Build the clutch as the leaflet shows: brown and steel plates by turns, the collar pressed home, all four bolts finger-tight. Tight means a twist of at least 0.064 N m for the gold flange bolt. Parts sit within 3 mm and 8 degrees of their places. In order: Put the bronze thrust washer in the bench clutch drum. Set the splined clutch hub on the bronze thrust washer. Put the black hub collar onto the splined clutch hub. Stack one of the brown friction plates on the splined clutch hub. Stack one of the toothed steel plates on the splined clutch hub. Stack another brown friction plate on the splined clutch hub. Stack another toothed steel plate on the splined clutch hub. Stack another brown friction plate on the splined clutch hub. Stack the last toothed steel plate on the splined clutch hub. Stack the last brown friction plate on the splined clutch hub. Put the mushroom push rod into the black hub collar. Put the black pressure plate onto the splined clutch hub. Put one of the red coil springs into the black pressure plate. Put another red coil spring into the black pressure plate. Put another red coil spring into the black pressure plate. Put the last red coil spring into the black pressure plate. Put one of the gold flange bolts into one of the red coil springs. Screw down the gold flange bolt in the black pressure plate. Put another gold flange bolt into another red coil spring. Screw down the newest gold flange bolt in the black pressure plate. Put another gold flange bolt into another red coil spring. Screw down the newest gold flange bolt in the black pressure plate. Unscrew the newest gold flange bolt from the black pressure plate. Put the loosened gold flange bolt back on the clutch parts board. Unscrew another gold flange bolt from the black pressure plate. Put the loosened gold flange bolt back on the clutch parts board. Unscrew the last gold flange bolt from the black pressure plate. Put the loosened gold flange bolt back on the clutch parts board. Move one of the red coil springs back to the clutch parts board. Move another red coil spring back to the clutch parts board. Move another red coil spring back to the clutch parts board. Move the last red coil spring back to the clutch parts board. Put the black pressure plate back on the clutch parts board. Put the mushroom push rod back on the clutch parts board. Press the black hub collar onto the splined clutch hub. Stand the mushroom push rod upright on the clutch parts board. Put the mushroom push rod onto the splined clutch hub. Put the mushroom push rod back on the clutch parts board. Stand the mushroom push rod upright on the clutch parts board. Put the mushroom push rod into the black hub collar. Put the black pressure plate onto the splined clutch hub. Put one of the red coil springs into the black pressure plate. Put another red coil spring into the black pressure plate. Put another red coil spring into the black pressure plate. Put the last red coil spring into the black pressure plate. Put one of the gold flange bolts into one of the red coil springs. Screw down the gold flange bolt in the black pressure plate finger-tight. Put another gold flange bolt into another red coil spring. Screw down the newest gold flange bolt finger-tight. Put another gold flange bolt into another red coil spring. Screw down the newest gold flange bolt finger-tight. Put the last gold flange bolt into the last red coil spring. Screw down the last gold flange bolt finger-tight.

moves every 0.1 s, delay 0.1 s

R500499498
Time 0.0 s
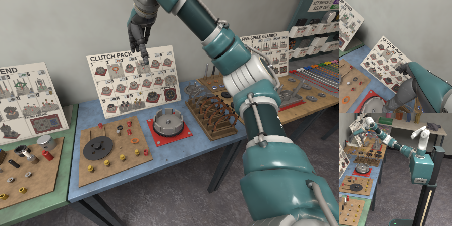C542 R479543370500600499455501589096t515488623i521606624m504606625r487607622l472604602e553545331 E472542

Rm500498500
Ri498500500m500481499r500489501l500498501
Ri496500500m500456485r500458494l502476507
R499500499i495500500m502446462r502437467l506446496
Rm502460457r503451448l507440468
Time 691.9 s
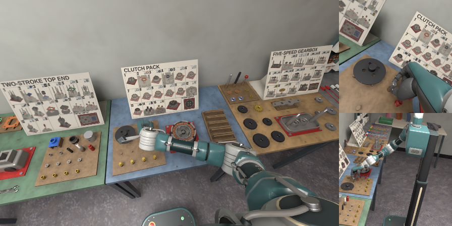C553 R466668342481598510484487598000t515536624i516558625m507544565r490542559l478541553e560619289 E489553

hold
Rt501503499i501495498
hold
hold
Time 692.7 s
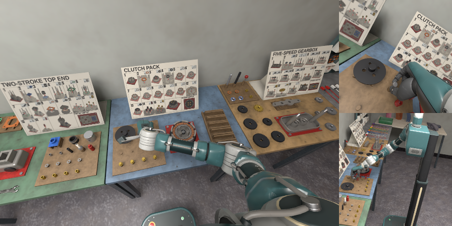C553 R466668342481598510484487598000t516535624i516557625m507544565r490542559l478541553e560620289 E489553

R499494499
R499494499
R499495499
hold
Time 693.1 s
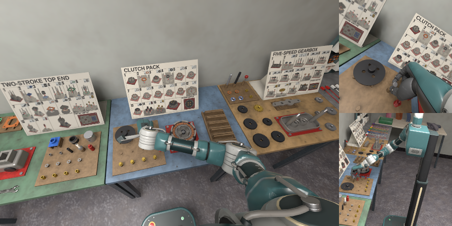C553 R466666342481598510484487598000t516535624i516557625m507544565r490542559l478541553e560619289 E489553

hold
hold
R499501499500500502500
R498502498500500505500
R498504498500500505500
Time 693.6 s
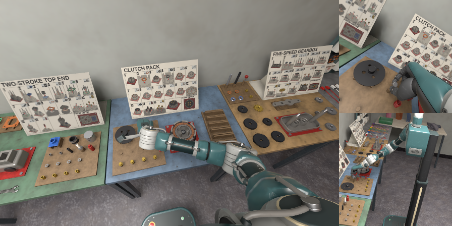C553 R466666342478597510484486598000t516535624i516557625m507544565r490542559l478541553e560619289 E489553

R499505498500500503500
R499505499500500502500
R499504499
R499504499
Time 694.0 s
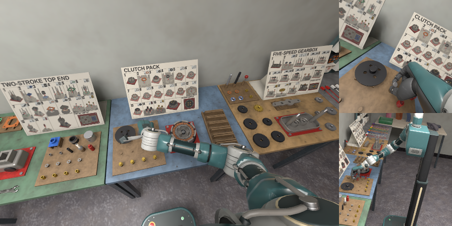C553 R465668342474596510485486598000t515535624i516557625m507544565r490542559l478541553e561620287 E489553

R499505498
R499505498
R499505499
R499504499
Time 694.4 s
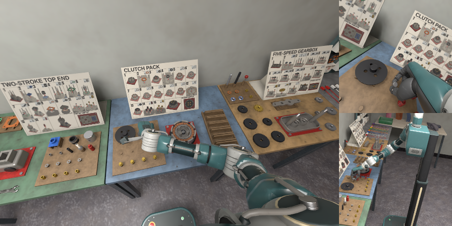C553 R465670342474596510485486598000t515535624i516557625m507544565r490542559l478541553e561621287 E489553

R499504499
R500504499
R500505499
R500504499
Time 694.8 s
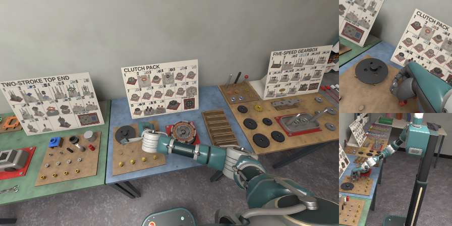C553 R465672342473596510485486598000t516535624i516557625m507544565r490542559l478541553e561621286 E489553

hold
hold
hold
Rm500501501
